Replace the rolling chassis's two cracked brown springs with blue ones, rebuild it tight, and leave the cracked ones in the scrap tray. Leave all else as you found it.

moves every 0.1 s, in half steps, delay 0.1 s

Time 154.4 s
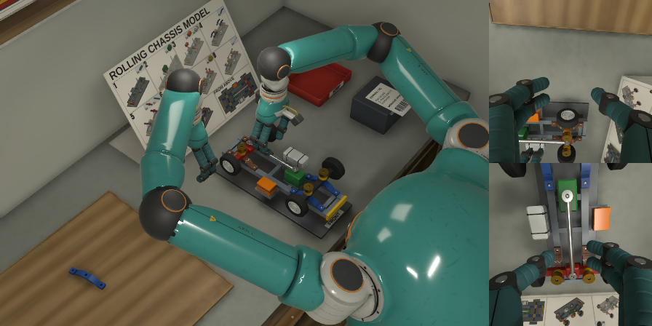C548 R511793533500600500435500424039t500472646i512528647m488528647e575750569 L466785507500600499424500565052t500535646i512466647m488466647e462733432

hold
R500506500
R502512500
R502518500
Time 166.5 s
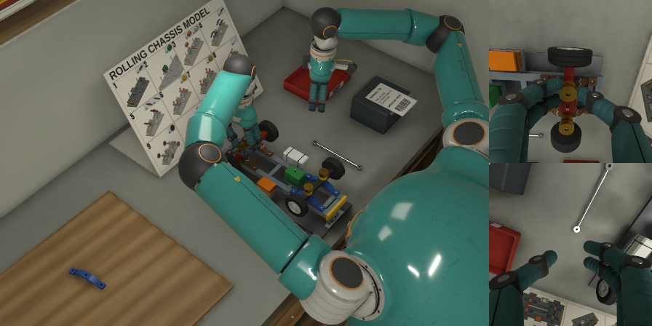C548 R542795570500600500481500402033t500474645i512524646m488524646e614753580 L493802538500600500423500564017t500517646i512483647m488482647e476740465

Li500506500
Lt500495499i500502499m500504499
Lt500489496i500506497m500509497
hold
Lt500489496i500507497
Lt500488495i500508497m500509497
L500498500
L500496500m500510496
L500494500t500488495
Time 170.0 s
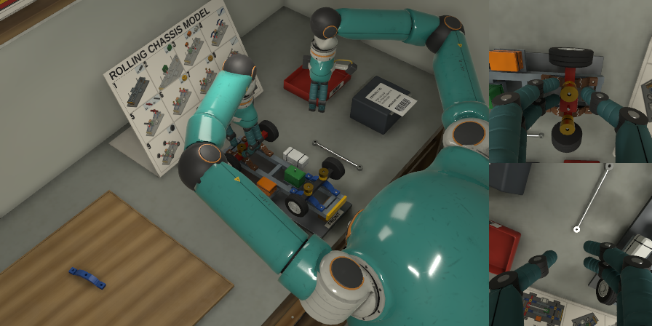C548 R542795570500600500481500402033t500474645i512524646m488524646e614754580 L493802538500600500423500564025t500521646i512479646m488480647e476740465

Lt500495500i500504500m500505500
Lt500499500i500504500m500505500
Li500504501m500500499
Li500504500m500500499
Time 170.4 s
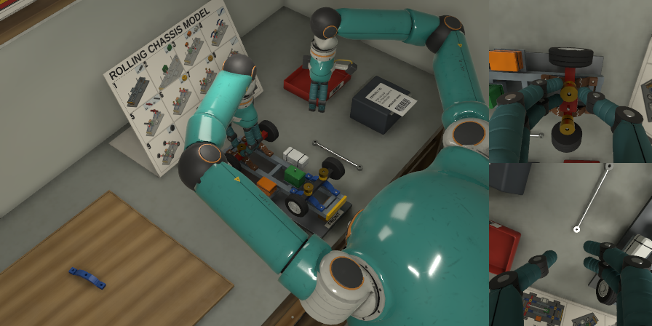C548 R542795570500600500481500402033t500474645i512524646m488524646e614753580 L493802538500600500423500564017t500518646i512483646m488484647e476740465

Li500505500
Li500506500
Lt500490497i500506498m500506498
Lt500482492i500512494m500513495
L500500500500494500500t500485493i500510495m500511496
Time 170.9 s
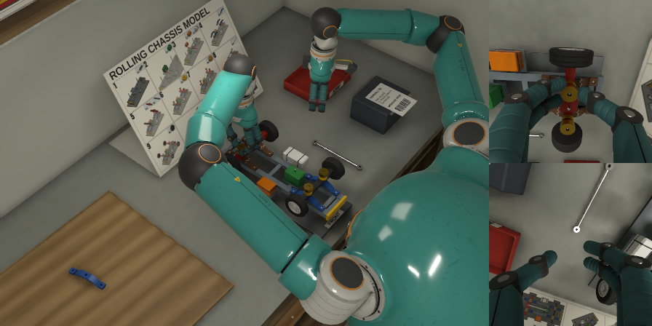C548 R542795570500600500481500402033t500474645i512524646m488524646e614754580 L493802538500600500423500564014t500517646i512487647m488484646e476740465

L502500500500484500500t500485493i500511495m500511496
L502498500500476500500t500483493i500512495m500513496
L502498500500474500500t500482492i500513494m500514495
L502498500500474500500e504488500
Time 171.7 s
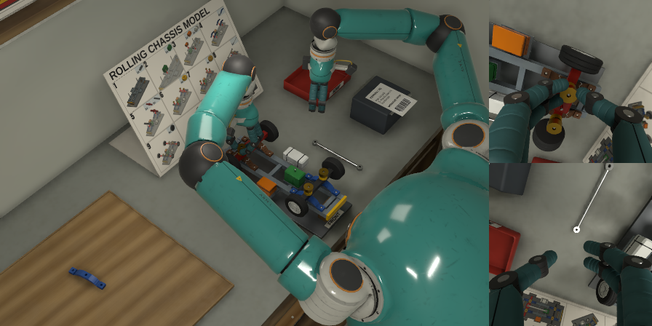C548 R542795570500600500481500402033t500474645i512524646m488524646e614753580 L493802538500600499405500532011t500515645i512490645m488484646e477739465

L504498504502442500500i500511495m500520491
L502498506502442500500e508484501
L502498506500444500500i500507497m500522491
L503498508500444500500
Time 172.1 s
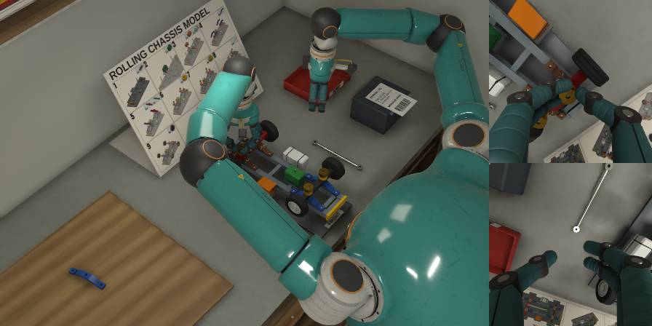C548 R542795570500600500481500402033t500474645i512524646m488524646e614753580 L493802537500600499400500491008t500514644i512495644m488482647e477737465

L503498508502442500500t500480490i500503499m500523490
L501498508502442500500
L499498508502442500500i500498501m500524489
L499498508500442502500
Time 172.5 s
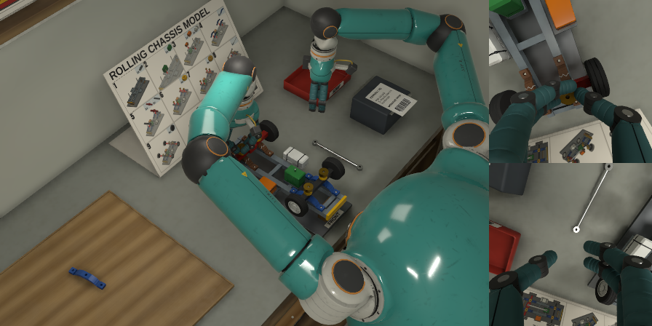C548 R542795570500600500481500402033t500474645i512524646m488524646e614753580 L493802537501600499413500451005t500513644i512500642m488481647e478735465

L499498508500442502500i500495502m500526488
L499498508502454500500
L497498508502476500500t500480490i500493504m500528487
L497498508
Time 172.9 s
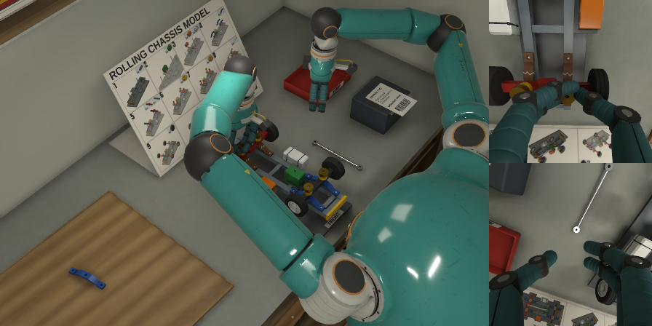C548 R542795570500600500481500402033t500474645i512524646m488524646e614753580 L494802537501600499435500424004t500512644i512502641m488481647e480733465

Li500490505
hold
Lt500489496i500495503m500515495
Lt500501500i500500499m500501500
Lt500501500i500498500m500499500
Lt500502500i500496501m500497500
Lt500503499i500494501m500496499
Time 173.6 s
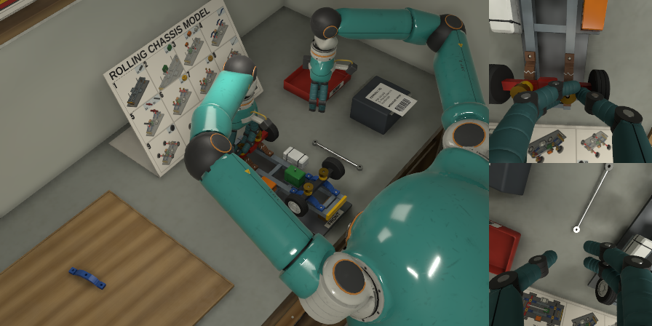C548 R542795570500600500481500402033t500474645i512524646m488524646e614753580 L494802537501600499436500423006t500515645i512503640m488480647e480733465

Lt500506500i500484504m500494500
Lt500507500i500475505m500498499
Lt500504501i500469507m500502500
Lt500504502i500466508
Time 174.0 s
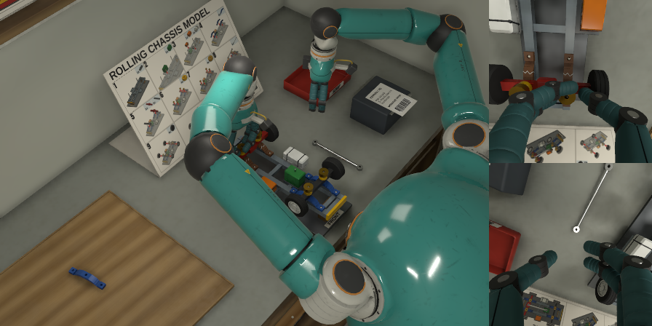C548 R542795570500600500481500402033t500474645i512524646m488524646e614753580 L494802537501600499436500423015t500519644i512499639m488476647e480733465

Lt500503502i500466508
Lt500501501i500489503
Lt500501500i500506500
L500496498i500512499
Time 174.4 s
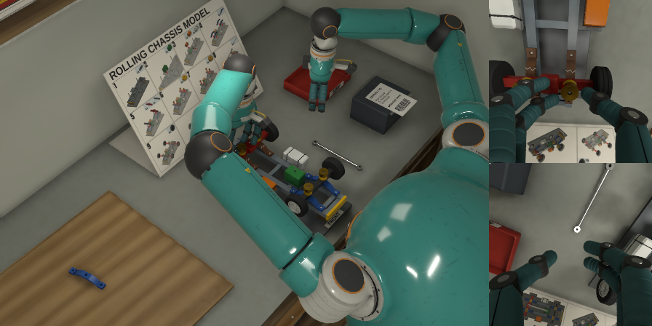C548 R542795570500600500481500402033t500474645i512524646m488524646e614753580 L493802538500600500436500423032t500522646i512467648m488479647e480733465

L500492500i500510499
L500490500
L500490500
L500490500
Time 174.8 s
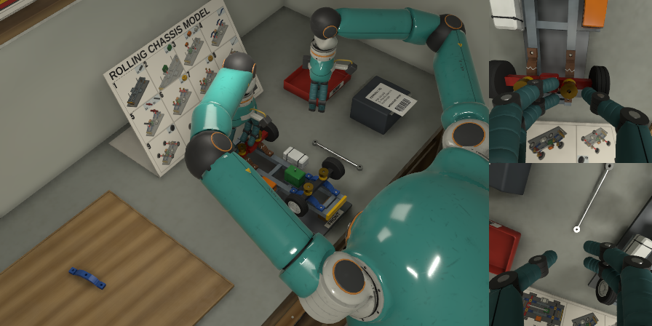C548 R542795570500600500481500402033t500474645i512524646m488524646e614753580 L493800538500600500436500423027t500523646i512478647m488479647e480732465

L500490500
L500492500
hold
hold
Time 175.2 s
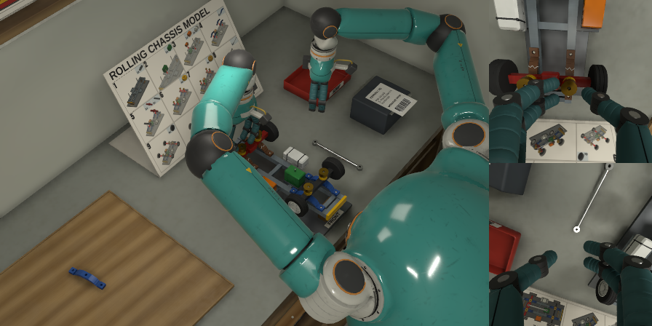C548 R542795570500600500481500402033t500474645i512524646m488524646e614753580 L493798538500600500436500423027t500523646i512478647m488479647e480732465

hold
L500500500500514500500t500502500i500498500m500498500
L500500500500530500500
L500500500500536500500t500502500m500498500
L500500500500534500500
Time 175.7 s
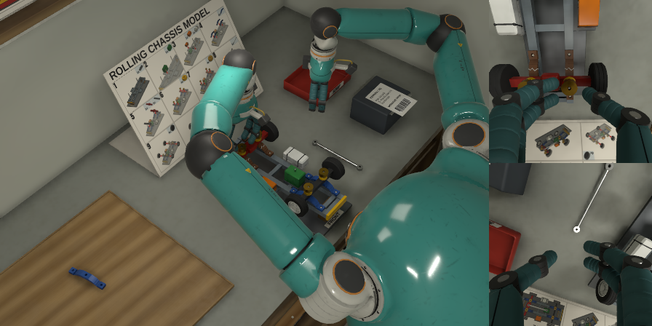C548 R542795570500600500481500402033t500474645i512524646m488524646e614753580 L493798538500600500428500430029t500524646i512477647m488477647e480732465

L500500500500534500500
L500500500500536500500
L500500500500534500500
L500500500500534500500
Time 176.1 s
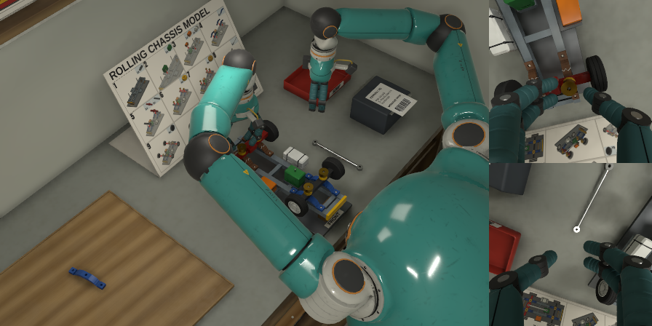C548 R542795570500600500481500402033t500474645i512524646m488524646e614753580 L493798538500600500412500452031t500525646i512477647m488477647e479733465

L500500500500534500500
L500500500500534500500
L498500500500534500500
L498500500500534500500
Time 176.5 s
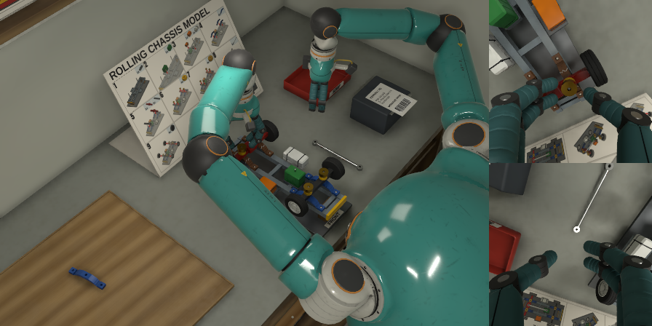C548 R542795570500600500481500402033t500474645i512524646m488524646e614753580 L493798538500600500403500476031t500525646i512477647m488477647e479735465

L500502502500534500500
L500502500500534500500
L500500500500534500500
L500498500500534500500
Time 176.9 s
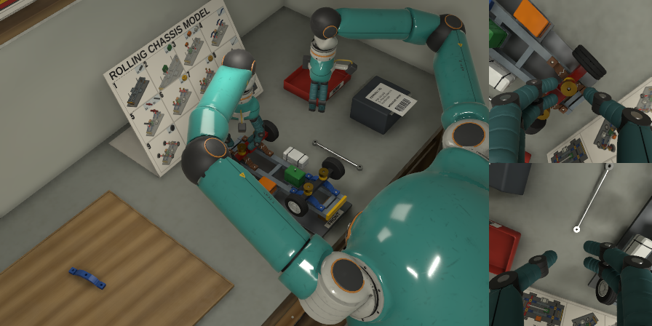C548 R542795570500600500481500402033t500474645i512524646m488524646e614753580 L493799538500600500400500501031t500525646i512477647m488477647e478736465

L500500500500536500500
L500502500500536500500
L500500502500534500500
L500500502500534500500
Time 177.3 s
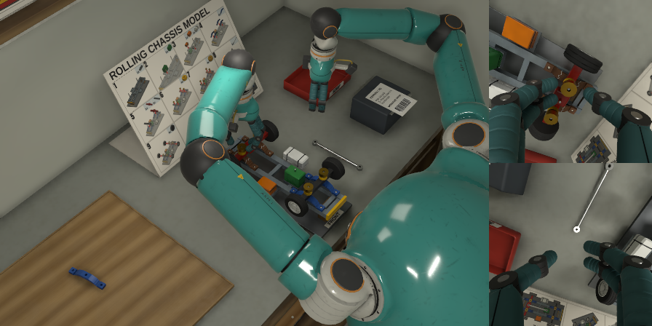C548 R542795570500600500481500402033t500474645i512524646m488524646e614753580 L493799538500600500404500528031t500525646i512477647m488477647e477737465

L498502500500534500500
L498502498500534500500
L498500500500534500500
L500500502500532500500e502496500
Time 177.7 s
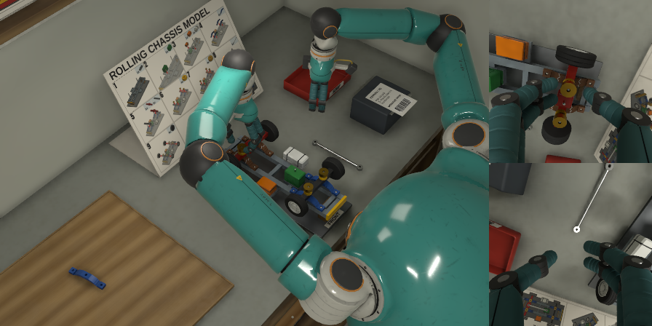C548 R542795570500600500481500402033t500474645i512524646m488524646e614753580 L493799538500600500414500551031t500525646i512477647m488477647e477739465

L500506502500520500500
L500510500
L500516498
L500512500
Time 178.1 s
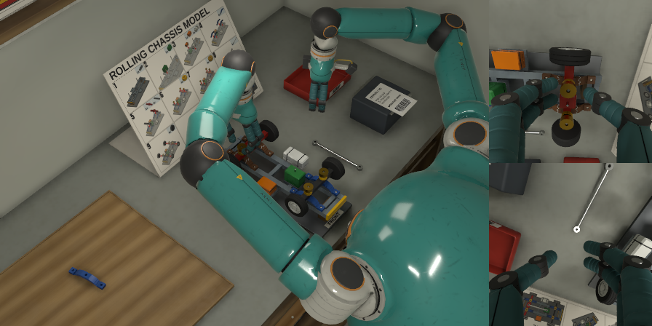C548 R542796570500600500481500402033t500474645i512524646m488524646e614752580 L493800538500600499423501564031t500525646i512477647m488477647e477739465

L500512500
L500512500
R500500500 L500508500
hold
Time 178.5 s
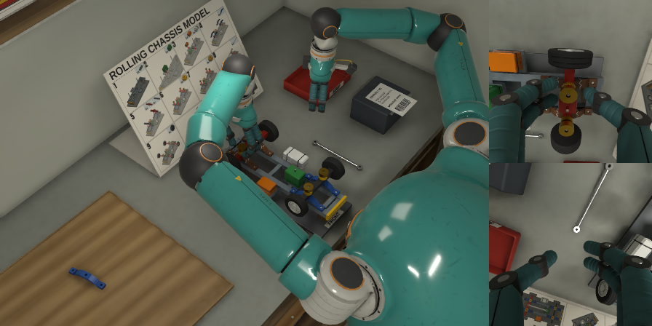C548 R542795570500600500481500402033t500474645i512524646m488524646e614752580 L493803538500600499423501564031t500525646i512477647m488477647e477740466

hold
Lt500495500i500505500m500505500
hold
Lt500495500i500505500m500506500
Lt500495500i500506500m500506500
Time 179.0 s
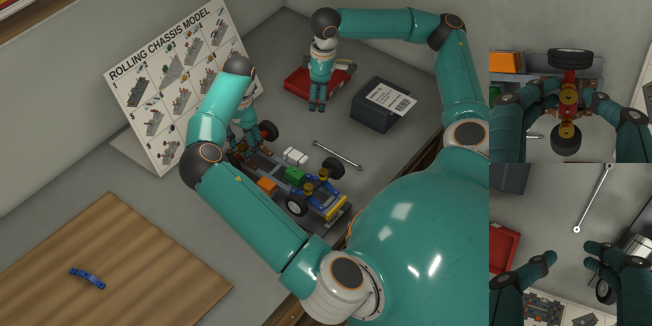C548 R542795570500600500481500402033t500474645i512524646m488524646e614752580 L493803538500600499423500564025t500522646i512480647m488480647e477740466

Lt500495500i500506500m500506500
Lt500495500i500506500m500501500
Lt500499500i500506500m500500499
Li500506500
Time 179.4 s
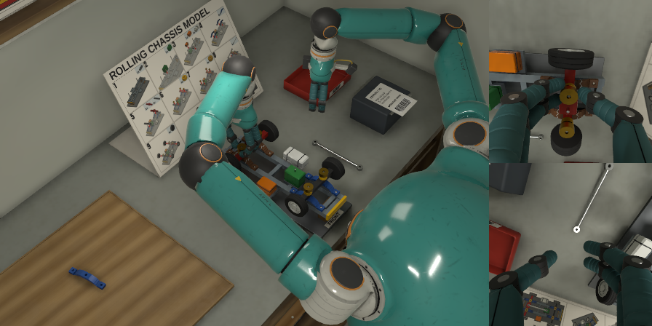C548 R542795570500600500481500402033t500474645i512524646m488524646e614752580 L493803538500600499423501564016t500517646i512486647m488482648e477740466

Lt500485494i500511495m500514495
Lt500474487i500519491m500523491
Lt500472485i500520489m500525490
hold
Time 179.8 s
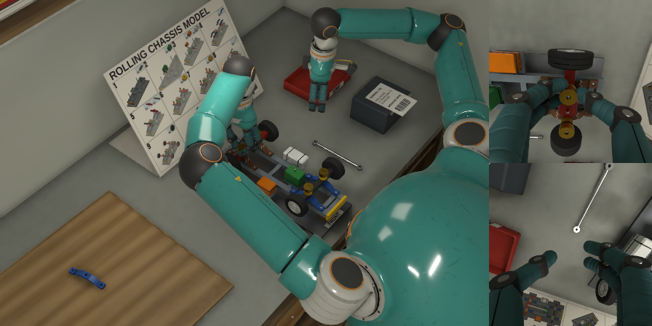C548 R542795570500600500481500402033t500474645i512524646m488524646e614752580 L493803538500600499423501564011t500514645i512489646m488483647e477740466

hold
L504496502t500473485i500515493m500528488
L504492504t500470482i500514493m500531485
L506488503t500467479i500516492m500534483
